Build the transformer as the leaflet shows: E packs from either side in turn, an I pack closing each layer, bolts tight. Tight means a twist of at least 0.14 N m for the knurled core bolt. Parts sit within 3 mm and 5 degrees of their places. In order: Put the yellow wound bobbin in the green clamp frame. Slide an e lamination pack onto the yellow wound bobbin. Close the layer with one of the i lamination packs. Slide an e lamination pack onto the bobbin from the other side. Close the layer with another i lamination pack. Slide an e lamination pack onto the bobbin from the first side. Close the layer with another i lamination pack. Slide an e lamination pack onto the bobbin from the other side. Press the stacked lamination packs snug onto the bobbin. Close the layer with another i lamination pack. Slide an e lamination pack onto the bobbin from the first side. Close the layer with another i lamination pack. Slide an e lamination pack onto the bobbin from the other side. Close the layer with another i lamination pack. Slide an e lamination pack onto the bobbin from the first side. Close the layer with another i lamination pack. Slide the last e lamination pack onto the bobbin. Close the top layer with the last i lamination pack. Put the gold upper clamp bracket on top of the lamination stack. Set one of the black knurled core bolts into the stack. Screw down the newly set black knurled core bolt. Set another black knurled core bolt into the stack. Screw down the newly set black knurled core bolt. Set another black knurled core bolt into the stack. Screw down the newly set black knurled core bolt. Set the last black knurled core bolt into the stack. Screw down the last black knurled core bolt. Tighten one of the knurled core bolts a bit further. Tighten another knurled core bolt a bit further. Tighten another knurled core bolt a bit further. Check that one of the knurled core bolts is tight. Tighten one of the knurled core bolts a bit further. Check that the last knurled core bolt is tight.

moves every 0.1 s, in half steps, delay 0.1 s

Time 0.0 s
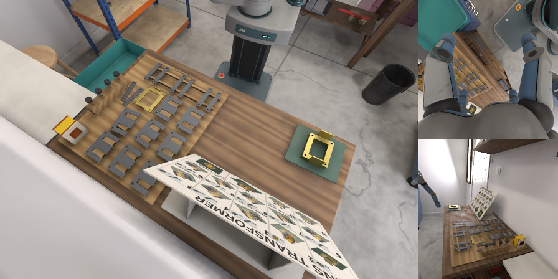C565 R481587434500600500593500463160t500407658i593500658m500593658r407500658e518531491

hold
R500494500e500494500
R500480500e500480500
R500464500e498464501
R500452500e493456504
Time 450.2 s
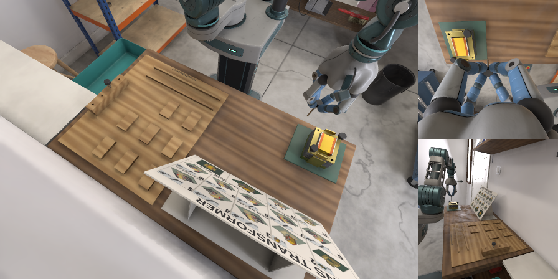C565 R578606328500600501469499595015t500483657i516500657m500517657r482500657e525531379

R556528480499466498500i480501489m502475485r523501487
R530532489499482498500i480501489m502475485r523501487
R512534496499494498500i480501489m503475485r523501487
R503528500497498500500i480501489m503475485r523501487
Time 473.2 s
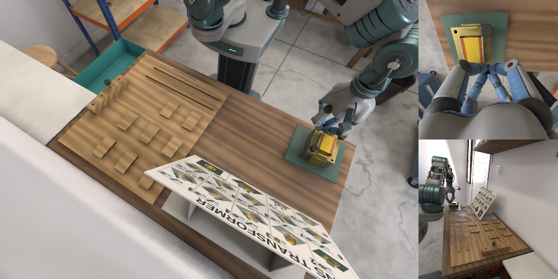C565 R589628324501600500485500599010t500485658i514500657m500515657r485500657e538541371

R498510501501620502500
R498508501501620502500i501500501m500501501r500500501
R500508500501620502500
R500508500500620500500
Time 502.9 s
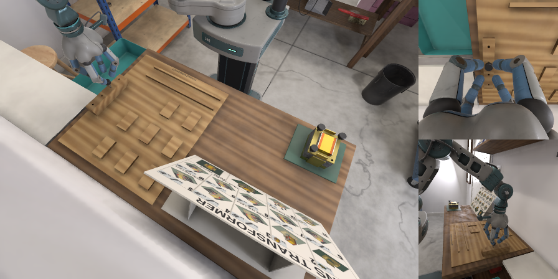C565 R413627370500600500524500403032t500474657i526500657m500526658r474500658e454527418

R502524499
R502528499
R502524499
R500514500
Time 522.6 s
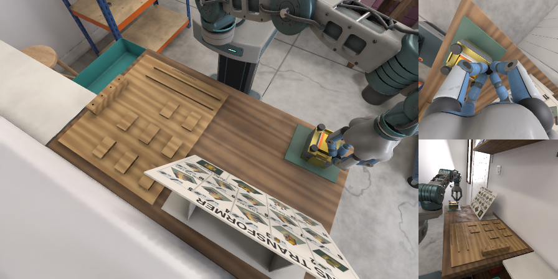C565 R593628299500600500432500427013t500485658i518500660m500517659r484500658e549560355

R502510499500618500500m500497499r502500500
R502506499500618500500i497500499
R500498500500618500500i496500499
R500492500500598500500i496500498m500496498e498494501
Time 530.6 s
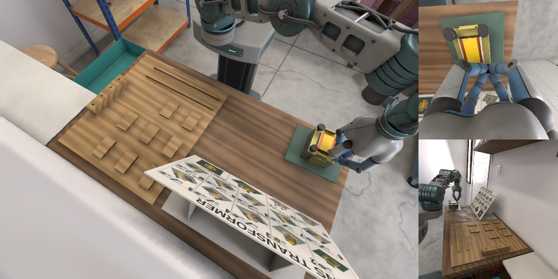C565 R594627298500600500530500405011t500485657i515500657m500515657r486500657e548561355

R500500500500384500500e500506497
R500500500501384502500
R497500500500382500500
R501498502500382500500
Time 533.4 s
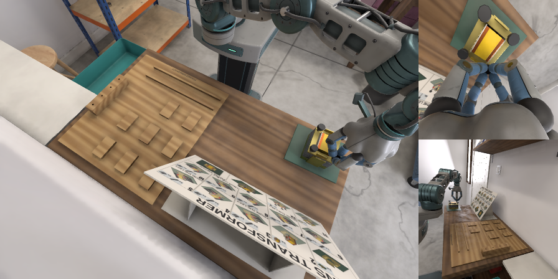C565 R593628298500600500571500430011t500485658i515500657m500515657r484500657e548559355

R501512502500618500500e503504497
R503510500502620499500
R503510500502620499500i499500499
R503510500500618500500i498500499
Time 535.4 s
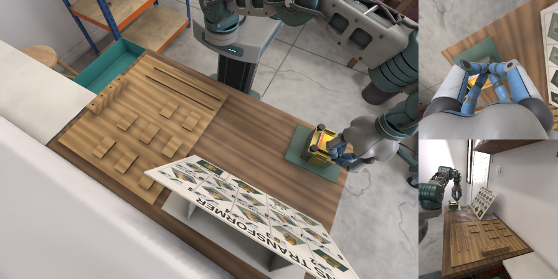C565 R593627299500600500401500510010t500486657i514500658m500515657r486500657e549555355

R500500500500382500500
R499498498500382500500e497512497
R500498500500382500500
R500500500500382500500
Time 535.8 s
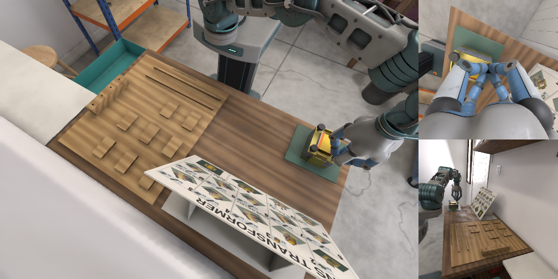C565 R593627298500600500429500430010t500485657i514500658m500515657r486500657e549556355

R500502500500382500500
R500500500501384502500e503512497
R500500500501384502500
R500500500500382500500
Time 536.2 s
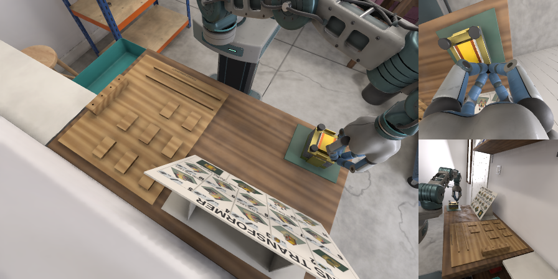C565 R593627298500600500509500400010t500486657i514500658m500515657r486500657e549558355

R500500500500382500500e499510498
R500500500500382500500
R500502500500384500500
R500500503500384500500
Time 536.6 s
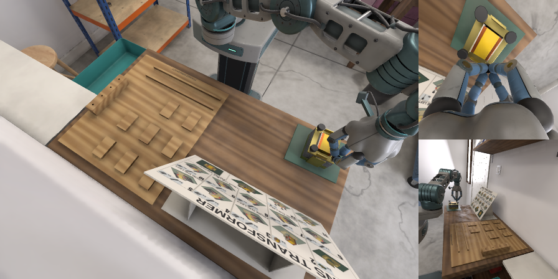C565 R593627298500600500583500444010t500485657i514500658m500515657r486500657e548559355

R498498501500382500500e499510498
R500500500500382500500
R500502500500382500500
R500498500500384500500
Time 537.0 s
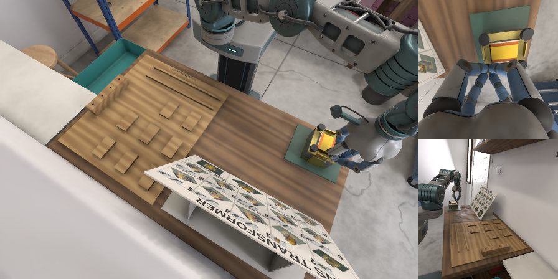C565 R593627299500600500596500528010t500485657i514500658m500515657r486500657e548561354

R500498500500384500500
R500500500500382500500
R500500500499382498500
R498500501499384498500e498498501
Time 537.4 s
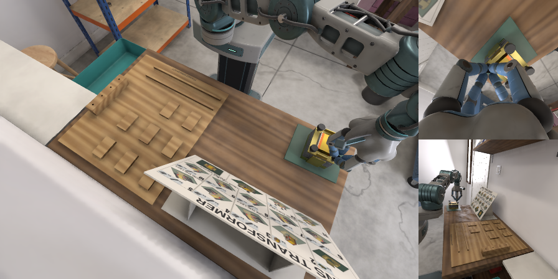C565 R594627299500600501540499592010t500486657i514500658m500515657r486500657e548562354

R500500500498384501500
R501504502498418501500
R501510502500508500500
R497516500500586500500
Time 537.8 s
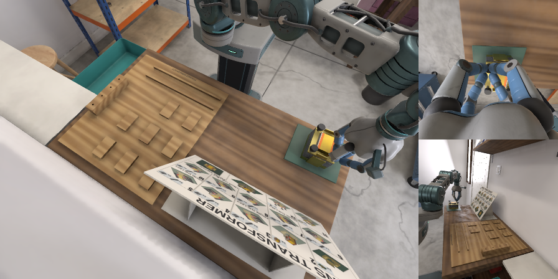C565 R594627299500600500464500593010t500486657i514500658m500515657r486500657e548563355

R500512500500614500500t500499500
R500510500500618500500i501500500
R500510500500620500500t500499501e500502500
R500510500500620500500
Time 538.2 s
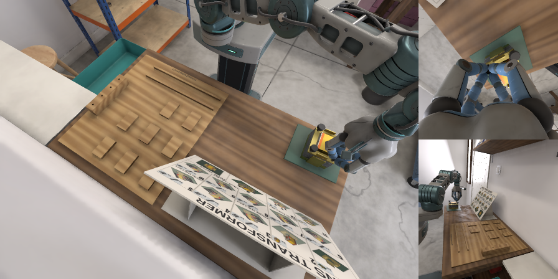C565 R593628299500600500535500594010t500485657i514500657m500515657r485500657e548562355

R500510500502618499500i501500501
R500510500503618500500r499500500
R500510500503620500500
R500510500500620500500m500501501e502504499
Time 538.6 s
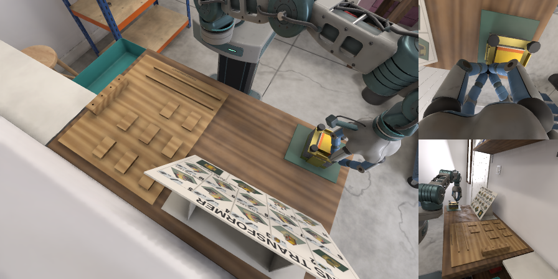C565 R593628298500600500595500532011t500485658i514500657m500515657r485500657e548561355

R501510502500618500500e500502503
R500510500500618500500i502500501e503498500
R502512499503620500500
R500512500502620499500
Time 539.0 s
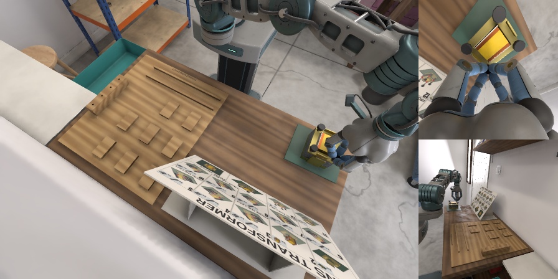C565 R593628298500600499585500448011t500485658i514500657m500515658r485500657e548560355

R501510502500618500500
R501510502500618500500e501500502
R502510499503620500500e499508496
R500510500502620499500t500501500r501500500
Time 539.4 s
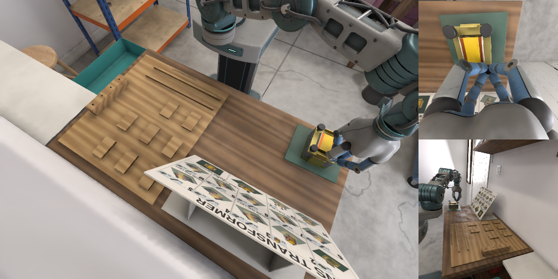C565 R593628299500600499514499401012t500485658i515500657m500515658r484500657e548559355

R502510499500618500500
R501510502500618500500
R500512500500620500500t500501499m500500499e503498500
R500510500500620500500e503504497
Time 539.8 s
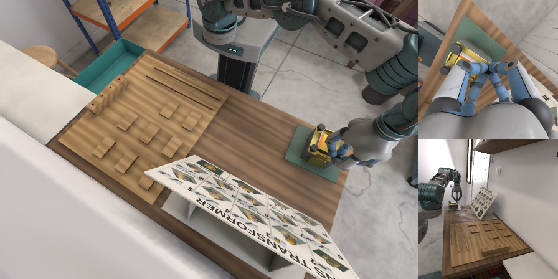C565 R593628299500600500432500426012t500485658i516500658m500516658r484500658e549557355

R500510500500618500500i499500500m500499499r501500500
R500506500500618500500
R500498500502620499500
R502492499502602499500r502500500
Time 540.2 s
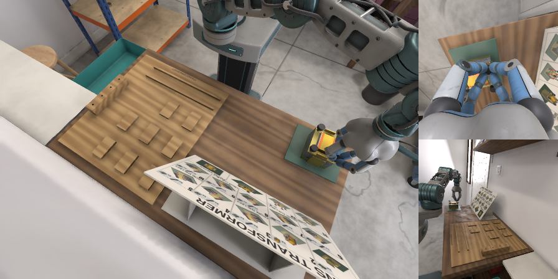C565 R593628299500600500400500505012t500485657i516500658m500516657r485500658e549556355

R500492500500556500500m500498500r502500500
R501496502m500499500r501500500
hold
Rr499500500
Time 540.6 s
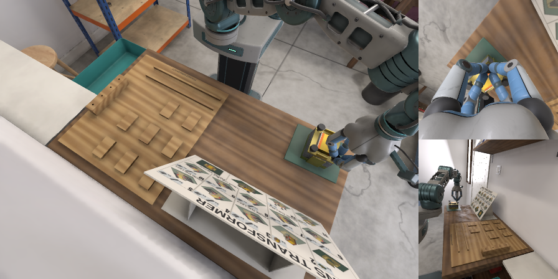C565 R593627299500600500414500550010t500485657i515500658m500515657r486500658e549555355

R500498500500482500500
R497498500500436500500
R497498500500398500500e496512498
R499498498500384500500
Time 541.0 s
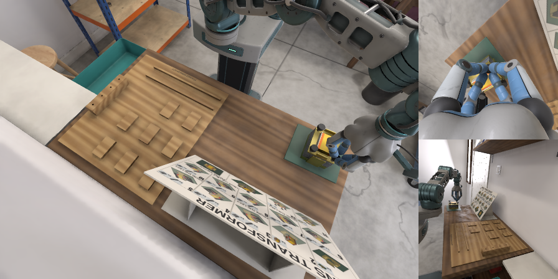C565 R593627299500600500405500531010t500485657i515500658m500515657r485500658e549555355

R500500500500384500500
R500500500500384500500
R500500500500382500500
R499500498500382500500e497514497
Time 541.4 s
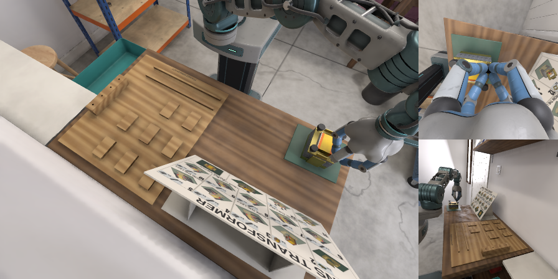C565 R593627298500600500421500438010t500485657i515500658m500515657r485500658e549557355

R500500500500382500500
R500500500500382500500
R500500500500382500500
R500500500500384500500
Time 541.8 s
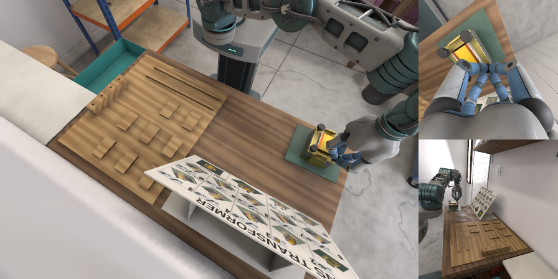C565 R593627298500600500487500401010t500485657i515500658m500515657r485500658e548558355

R498500501500384500500e499510498
R498500501500382500500
R500500500500382500500
R500500500500382500500
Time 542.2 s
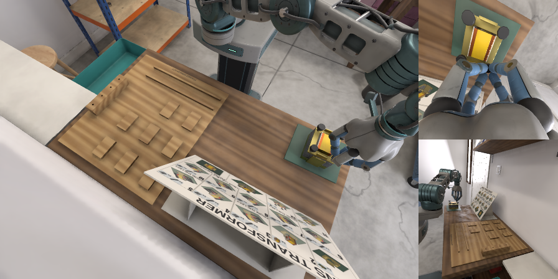C565 R593627298500600500568500427010t500485657i515500658m500515657r485500658e548560355

R500500500498384501500
R500500500498384501500
R501500502500382500500e498506501
R500500500500382500500
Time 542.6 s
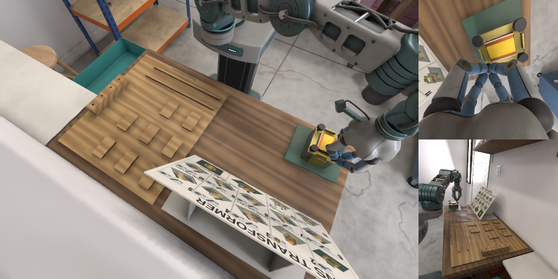C565 R593627298500600500600500506010t500485657i515500658m500515657r485500658e548560355

R498500501500382500500
R498500501500384500500
R500500500500384500500
R500500500500382500500
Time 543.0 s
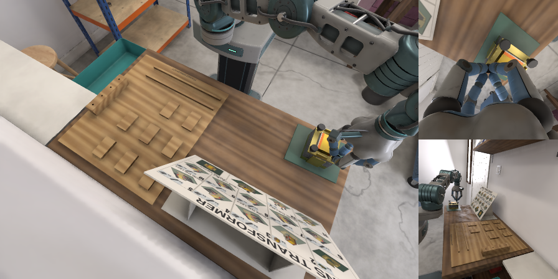C565 R593627299500600500559500581010t500485657i515500658m500515657r485500658e548562354

R500500500500382500500
R500500500499382498500
R500502500499420498500
R500512500498510501500
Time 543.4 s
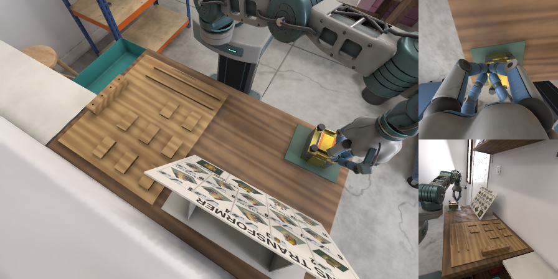C565 R593627298500600500475500597010t500485657i515500658m500515657r485500658e547564354

R500516500500584500500e501496502
R500510500500614500500e500496500
R500510500500620500500t500500501m500501501
R500510500500620500500
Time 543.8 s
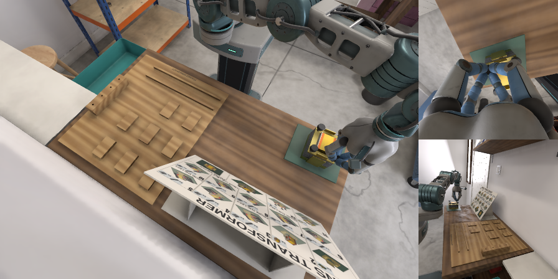C565 R593628298500600500514500599010t500485657i515500658m500514657r485500657e548564354

R500508500500620500500i499500499
R500510500503620500500t500499500
R502510499503618500500e502500496
R502510499500618500500e503504500
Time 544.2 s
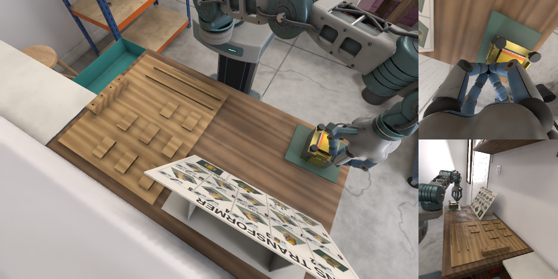C565 R593628298500600500586500552010t500485658i516500658m500514657r485500657e547562355

R502510499500618500500m500502501
R500510500500620500500r499500500
R500510500503620500500
R500508500503618500500i498500499m500502501
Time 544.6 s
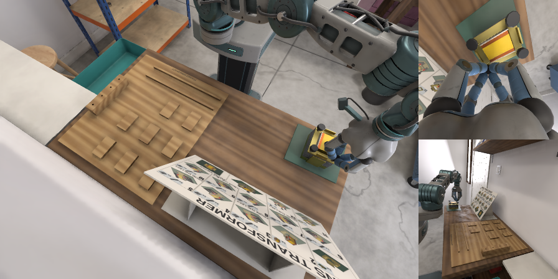C565 R593628298500600499594499467011t500484658i516500657m500515657r485500657e548561355

R500508500500618500500e503498500
R500508500500620500500t500501500e500502500
R500508500502620499500i498500500e499498496
R499508498502618499500e499494496
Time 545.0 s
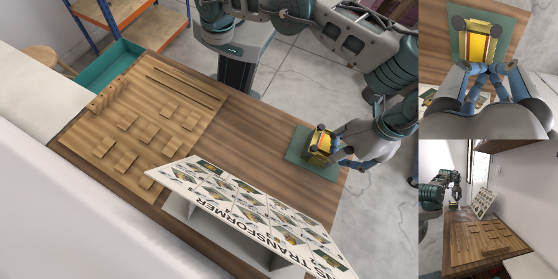C565 R593628299500600499535500406013t500484658i515500657m500516658r484500657e548560355

R499508498500618500500i498500500e500498500
R499508498500620500500t500502499
R499508498500620500500r501500501
R500508500500620500500m500499501
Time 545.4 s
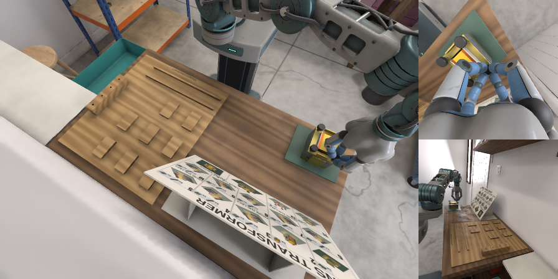C565 R593629298500600500450500413013t500484658i515500658m500516658r484500657e548559355

R500508500500620500500m500499500
R499508498502618499500e497500497
R499506498502618499500t500502499r501500499e497500497
R500498500500620500500
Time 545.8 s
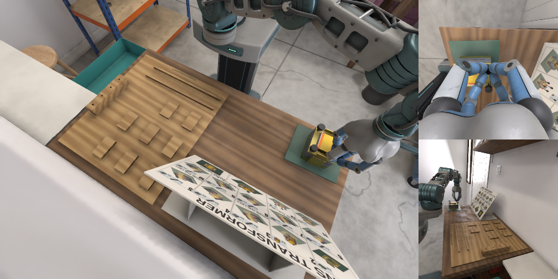C565 R593628299500600500401500484012t500485658i515500658m500516658r484500658e548557355

R500492500500602500500m500498499r502500499
R500494500500556500500
Rt500499500i501500500m500499499r501500500
Rt500499501
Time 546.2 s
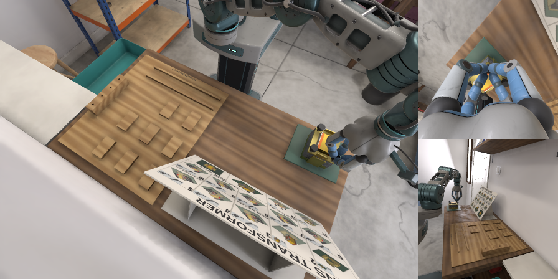C565 R593627298500600500413500550009t500486657i514500657m500515658r486500657e549555355

R500498500r499500500
hold
R500498500500496500500
R501500502500460500500
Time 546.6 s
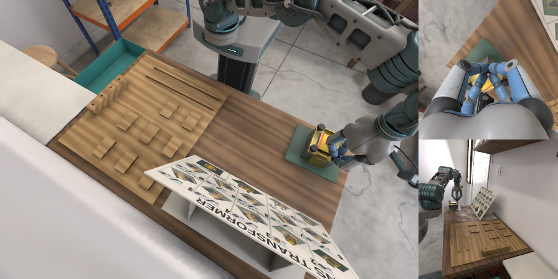C565 R593627298500600500413500550010t500485658i515500657m500515657r485500657e549555355

R501500502500414500500e499512498
R500500500500390500500
R500500500500384500500
R500500500500382500500
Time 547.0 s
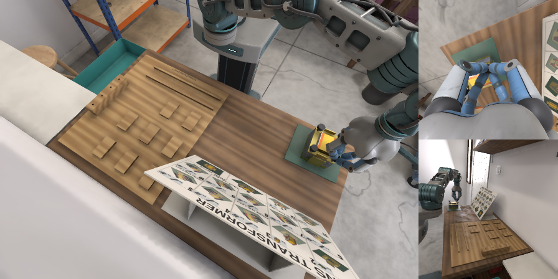C565 R593627298500600500400500500010t500485658i515500657m500515657r485500657e549557355

R500500500500382500500
R498500501500382500500e497508500
R498500501500382500500
R500500500500382500500
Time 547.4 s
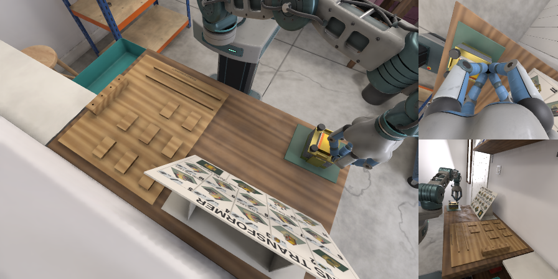C565 R593627299500600500446500416010t500485658i515500657m500515657r485500657e548558355

R500500500500384500500
R500500500500384500500e499508498
R500500500500382500500
R500500500500382500500
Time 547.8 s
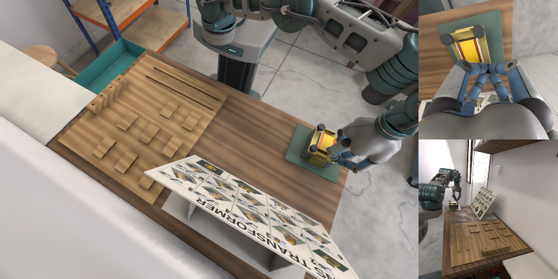C565 R593627299500600500519500402010t500485658i515500657m500515657r485500657e548559355

R500500500500382500500
R500500500500384500500
R500500500498384501500
R500500500498382501500
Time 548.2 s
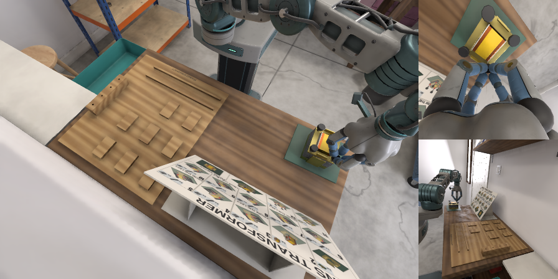C565 R593627298500600500588500453010t500485658i515500657m500515657r485500657e548560354

R500500503500382500500e500506500
R498500501500384500500
R500498500500382500500
R500498500498382501500
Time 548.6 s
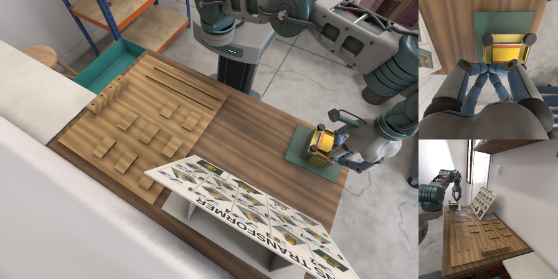C565 R593627299500600500593500538010t500485658i515500657m500515657r485500657e548561355

R500500500498384501500
R500500500500384500500
R500500500500382500500
R500500500500382500500e499508498
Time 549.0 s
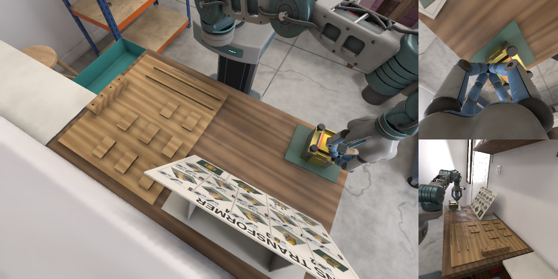C565 R593627299500600500530500595010t500485658i515500657m500515657r485500657e548561355

R500500500500388500500
R499508498500462500500
R500518500500554500500
R500514500500606500500e497506500
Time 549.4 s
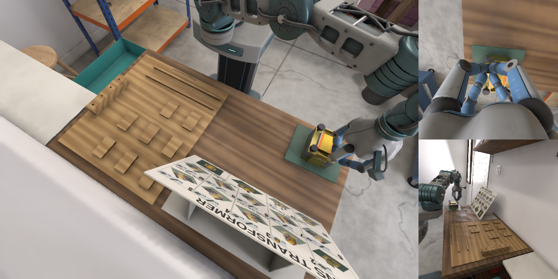C565 R593628298500600500466500594010t500485658i515500657m500515657r485500657e548563354

R498510501500618500500e497508500
R500510500500620500500m500501501
R501510502500620500500
R501510502501618502500
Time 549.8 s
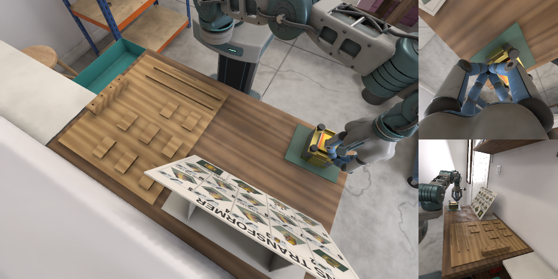C565 R593629298500600500546500589010t500485658i515500657m500514657r485500657e548562355

R501510502501618502500t500500499e506502501
R503510500500620500500r501500500e503504500
R502510499500620500500e500506500
R500510500502618499500i500500501m500502502
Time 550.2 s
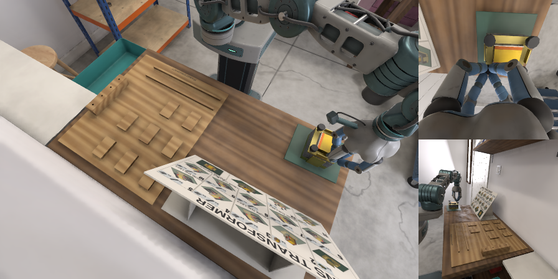C565 R593629298500600499599500510010t500484657i515500657m500514657r485500657e548562355

R502510499502618499500
R500510500500618500500t500501500i500500501m500503502
R500510500501620502500
R502510499503620500500e500502497
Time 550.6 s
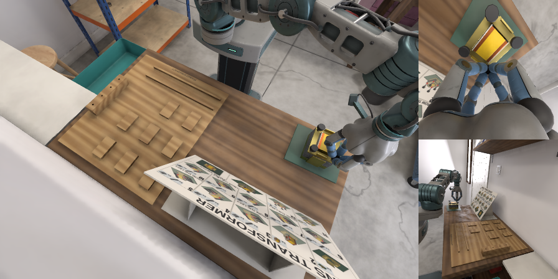C565 R593629299500600499579499439010t500484657i515500658m500514657r485500658e548560355

R502510499502618499500e499506496
R500510500500618500500m500503502e500502500
R500510500500620500500e500502500
R500510500500620500500t500502500
